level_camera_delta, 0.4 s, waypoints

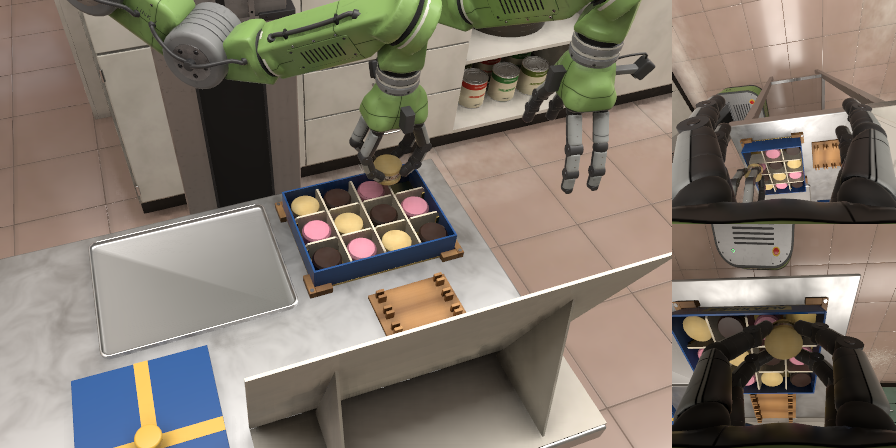R 88 671 725, -1 100 0, 95 1 32, 22, tips 19 -19 146, 18 19 146, -18 19 145, -18 -20 146. L 324 596 684, 0 100 0, 16 0 -99, 126, tips 19 73 147, 18 -74 146, -18 -74 146, -18 74 146. Base. Camera 1630, 1 75 67, 100 -1 0

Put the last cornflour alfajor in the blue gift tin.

R528501508500500499486t499513495i501480492m501481493r501521492 L499500500500498500500i500500500m500500500r500500500 B500500500
